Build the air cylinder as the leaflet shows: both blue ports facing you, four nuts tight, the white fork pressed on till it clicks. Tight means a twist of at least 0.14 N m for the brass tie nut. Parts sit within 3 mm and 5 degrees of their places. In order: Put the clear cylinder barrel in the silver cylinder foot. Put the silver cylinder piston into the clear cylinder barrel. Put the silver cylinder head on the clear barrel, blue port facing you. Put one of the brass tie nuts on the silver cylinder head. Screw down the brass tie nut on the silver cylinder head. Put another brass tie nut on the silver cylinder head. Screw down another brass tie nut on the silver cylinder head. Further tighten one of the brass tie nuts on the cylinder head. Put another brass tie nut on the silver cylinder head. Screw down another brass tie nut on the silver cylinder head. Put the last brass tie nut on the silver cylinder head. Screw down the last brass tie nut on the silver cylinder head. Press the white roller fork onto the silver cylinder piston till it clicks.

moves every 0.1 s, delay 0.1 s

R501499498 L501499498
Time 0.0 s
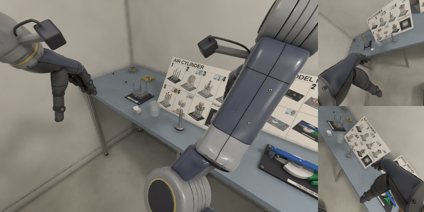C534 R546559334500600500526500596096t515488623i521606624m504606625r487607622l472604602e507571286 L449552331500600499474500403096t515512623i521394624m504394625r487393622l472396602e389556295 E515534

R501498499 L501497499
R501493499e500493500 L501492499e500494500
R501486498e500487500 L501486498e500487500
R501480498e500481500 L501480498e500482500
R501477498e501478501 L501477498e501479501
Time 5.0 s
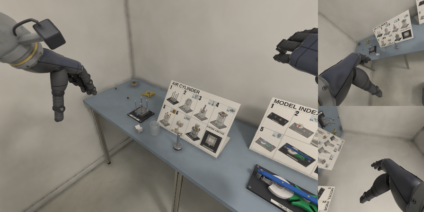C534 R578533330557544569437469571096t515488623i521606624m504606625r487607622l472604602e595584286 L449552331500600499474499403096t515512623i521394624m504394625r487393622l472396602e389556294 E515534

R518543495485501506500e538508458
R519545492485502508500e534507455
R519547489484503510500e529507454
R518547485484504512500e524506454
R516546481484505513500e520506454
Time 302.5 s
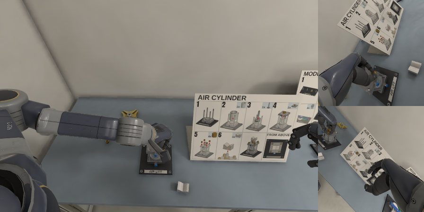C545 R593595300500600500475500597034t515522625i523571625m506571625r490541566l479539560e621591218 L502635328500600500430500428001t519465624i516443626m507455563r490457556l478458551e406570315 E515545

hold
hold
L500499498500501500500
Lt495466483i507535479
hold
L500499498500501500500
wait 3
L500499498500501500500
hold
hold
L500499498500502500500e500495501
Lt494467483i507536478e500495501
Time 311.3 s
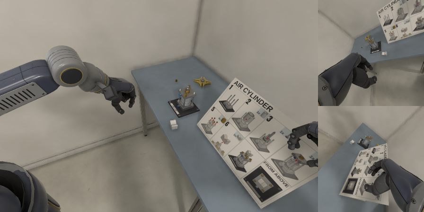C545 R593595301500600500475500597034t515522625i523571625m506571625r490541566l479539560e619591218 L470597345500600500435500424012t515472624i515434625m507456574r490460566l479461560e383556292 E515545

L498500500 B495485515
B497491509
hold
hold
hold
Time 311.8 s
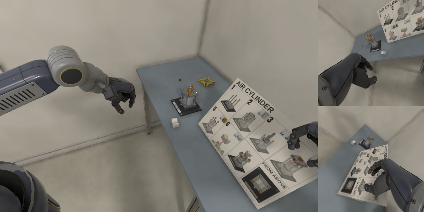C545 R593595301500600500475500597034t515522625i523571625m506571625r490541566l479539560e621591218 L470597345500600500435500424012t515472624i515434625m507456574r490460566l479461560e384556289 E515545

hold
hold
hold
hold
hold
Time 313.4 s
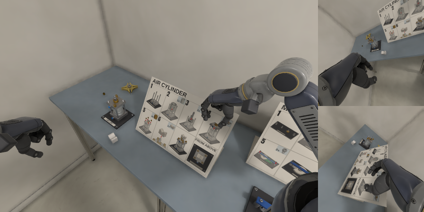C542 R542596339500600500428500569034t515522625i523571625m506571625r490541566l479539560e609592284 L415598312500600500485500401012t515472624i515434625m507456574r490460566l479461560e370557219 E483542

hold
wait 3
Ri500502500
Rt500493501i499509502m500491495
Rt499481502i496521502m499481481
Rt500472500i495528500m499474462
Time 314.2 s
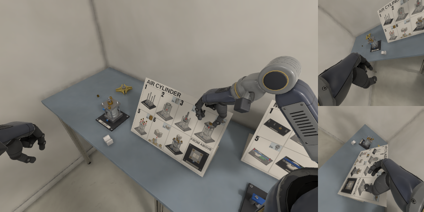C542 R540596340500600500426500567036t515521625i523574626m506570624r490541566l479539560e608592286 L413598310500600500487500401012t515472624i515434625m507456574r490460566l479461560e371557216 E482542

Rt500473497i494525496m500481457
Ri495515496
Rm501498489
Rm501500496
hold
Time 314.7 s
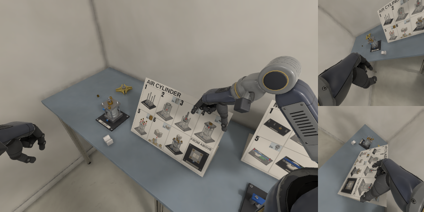C542 R540596340500600500426500567071t515489623i516606624m506543577r490541566l479539560e608592286 L413598310500600500487500401012t515472624i515434625m507456574r490460566l479461560e371557216 E482542

hold
R513495502500501500500t501504501i500495501m500500499
R526491506500503500500t500515501i499484502
R537488509500504500500t500516501i500483501
R542486511500504500500t500513500i500486500
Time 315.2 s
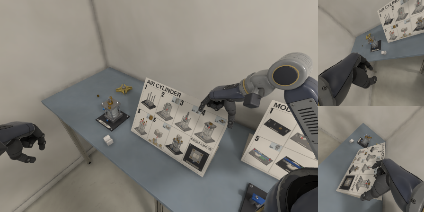C542 R547594342500600500428500569058t515497624i515596625m506543575r490541566l479539560e609591284 L413598310500600500487500401012t515472624i515434625m507456574r490460566l479461560e371557216 E482542

R546485512500504500500t500512500i500488500e508489490
R546486514501504500500t500514500i500486500e508488491
R543494519501504500500t500515500i500487500e505492495
R538504524t500512500i500488500
R525518528500499499500t500509500i500495500
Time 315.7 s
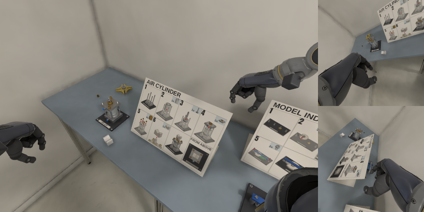C542 R571588352499600500433499575026t515518624i515575625m506543575r490541566l479539560e612587280 L413598310500600500487500401012t515472624i515434625m507456574r490460566l479461560e370557217 E482542

R513530531500497499500t500506500i500496500
R505536532500496499500t500502500i500497500
R502538532501495500500t500499500i500499500
R501538531501495500500t501508498i501491498m500500498r500500499l500500499e489508515
R501538530501495499500t500502500i500498500m500501500r500499500l501500500e489506516
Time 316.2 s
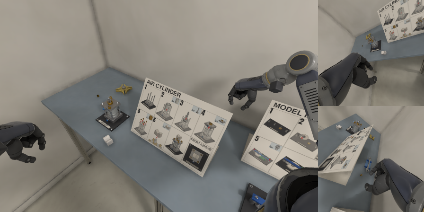C542 R577606369499600499428500570018t515524624i515569625m506543574r490541566l479539560e608591286 L413598310500600500487500401012t515472624i515434625m507456574r490460566l479461560e371557216 E482542

R501538531501495499500t501508498i501492498m500500499r500500499l500500499e487505519
R500538531501495500500t499497501i499503501m500500501r500500501l501500500e485504522
R500536530501495500500e484502523
R501534528501496500500l500500501e484499523
R501527523501497500500
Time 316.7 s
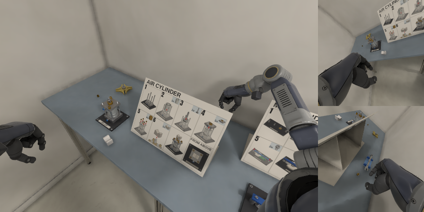C542 R578627386500600499422500562014t515527624i515567625m506543574r490540566l479539559e601593297 L413598310500600500487500401012t515472624i515434625m507456574r490460566l479461560e370557216 E482542

R500520516501497499500
R500510508
hold
R500499499
hold
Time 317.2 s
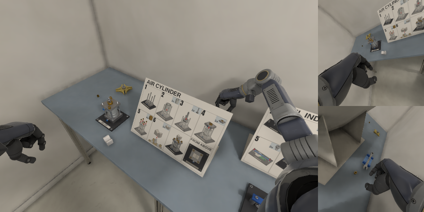C542 R579634392500600500420500560015t515526624i515567625m506543574r490540567l479539560e596592304 L413598310500600500487500401012t515472624i515434625m507456574r490460566l479461560e371557216 E482542

R499501499
R496510501500501500500
R492520502500502500500
R489527502500503500500
R488528502500503500500
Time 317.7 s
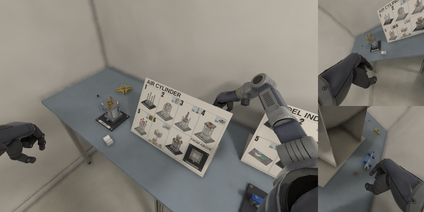C542 R576641393500600500421500561015t515526624i515567625m506543574r490540567l479539560e594595304 L413598310500600500487500401012t515472624i515434625m507456574r490460566l479461560e371557216 E482542

R486527501500503500500
R483525500500504500500
R484520499501503500500
R488514499501502500500
R494507499
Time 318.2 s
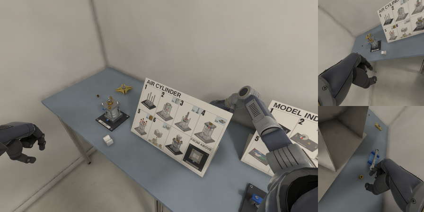C542 R569654394500600500425500566015t515526624i515567625m506543574r490540567l479539560e590602303 L413598310500600500487500401012t515472624i515434625m507456574r490460566l479461560e371557216 E482542

R498502499
hold
hold
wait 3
R500498498
Re503497500
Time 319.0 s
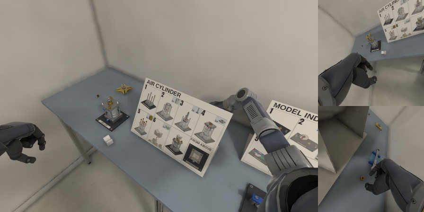C542 R568656394500600500425500566015t515526624i515567625m506543574r490540567l479539560e589603302 L413598310500600500487500401012t515472624i515434625m507456574r490460566l479461560e371557216 E482542

hold
hold
hold
R494510497500503500500
R490520495500505500500
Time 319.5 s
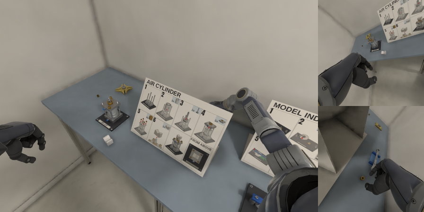C542 R567656394500600500426500567015t515526624i515567625m506543574r490540567l479539560e590603302 L413598310500600500487500401012t515472624i515434625m507456574r490460566l479461560e371557216 E482542

R492522495
R497517498
R499510499
hold
hold
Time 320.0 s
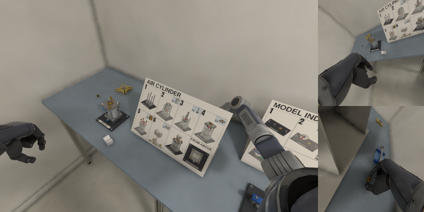C542 R565665393500600500428500570015t515526624i515567625m506543574r490540567l479539560e587607300 L413598310500600500487500401012t515472624i515434625m507456574r490460566l479461560e371557216 E482542

hold
Rt500506500i500496500
hold
Ri500495500
Rt500505500i500495500
Rt500505500i500495500
Ri500495500
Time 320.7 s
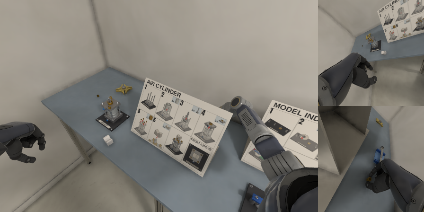C542 R564665393500600500428500570007t515532624i515563625m506543574r490540567l479539560e587607300 L413598310500600500487500401012t515472624i515434625m507456574r490460566l479461560e371557216 E482542

Rt500505500i500495500
Rt500503499i500497499r500500499
Rt501508497i501492497m500500498r500500498l500500498
R500498499t501513495i502487495m500500497r500500497l501500497
R500496499t502514495i503486495r500500497
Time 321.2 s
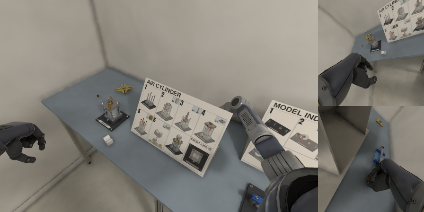C542 R565665393500600500428500570001t515535624i516559625m506543573r490540565l478539559e587607300 L413598310500600500487500401012t515472624i515434625m507456574r490460566l479461560e371557216 E482542

R501490499t501514495m500500497r500500497l501501497
R503484499i502486495m500500497r500500497
R505480501500498500500t502513496m500500497r500500497l501500498
R508481502500497500500m500500497r500500497l500500498
R507486502500497500500
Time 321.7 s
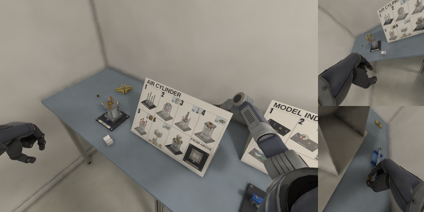C542 R566659393500600500427500569000t514536624i516559625m507544569r490540561l479540555e589605301 L413598310500600500487500401012t515472624i515434625m507456574r490460566l479461560e371557216 E482542

R504493501m500500497r500500497l500500498
hold
Rm500500497r500501498l500501498
hold
hold
R508488498500498500500m500501498r499501499l500501499 L491505490500499500500
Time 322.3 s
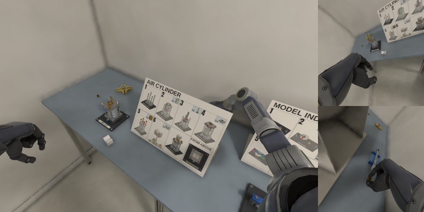C542 R568655394500600500425500567000t515536624i516558625m507544565r491541557l479540552e589603302 L413598310500600500487500401012t515472624i515434625m507456574r490460566l479461560e371557216 E482542

R516476498500497500500 L481511481500497500500
R520467497500496500500e511481504 L473515474500496500500
R519462495500496500500r500501499e512479504 L469518470500496500500
R516455492500497500500e513481500 L469518471500496500500
R512451487500498500500e515483495 L471516474500497500500
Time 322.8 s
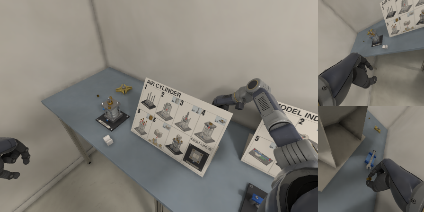C542 R575643393500600500422500562001t515536624i516558625m507545563r490542556l478541551e594596303 L402604300500600500492500400012t515472624i515434625m507456574r490460566l479461560e374564201 E482542

R506453479500501500500e517490487 L477513479500497500500
R502456471500503500500e518496479 L485509485
R499459466500505501500e518498477 L492504492
R498460465499505501500
R497460464499505500500
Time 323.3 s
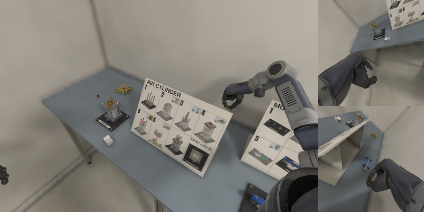C542 R578618381500600501424500565001t515536624i516558625m507545563r490542556l478541551e603592294 L392611291500600501496501400012t515472624i515434625m507456574r490460566l479461560e380570188 E482542

R497459464499506500500
R498459464500506501500
R497460464500505501500e512488484
R494461463499505500500e512485485
R489465464499504500500e509487488
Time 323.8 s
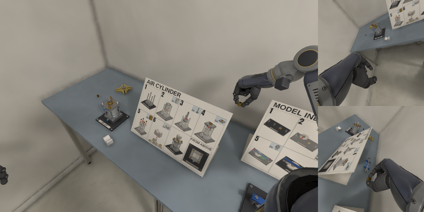C542 R577594360500600501432500573001t515536624i516558625m507545563r490542556l478541551e612587282 L392611291500600500496500400012t515472624i515434625m507456574r490460566l479461560e380570188 E482542

R476479468e504495493
R462494473499498501500e500503499
R454506478499496501500e496508504
R452513483500495500500e493510508
R453515484500495500500e492510510
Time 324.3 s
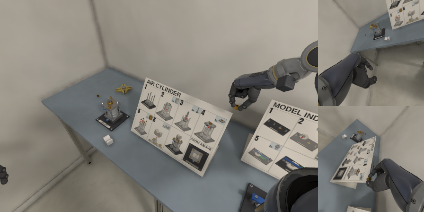C542 R561588346500600500431500573001t515536624i516558625m507545563r490542556l478541551e612587281 L392610292500600500496500400012t515472624i515434625m507456574r490460566l479461560e380570189 E482542

R456514485500495501500e492509512
R464512487500496501500e493506511
R474509490500497501500
R486504494
hold
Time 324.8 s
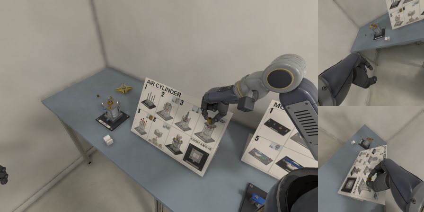C542 R540595339500600500426500567001t515536624i516558625m507545563r490542556l478541551e608591286 L392610291500600500496500400012t515472624i515434625m507456574r490460566l479461560e380570189 E482542

hold
hold
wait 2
R501500500
hold
hold
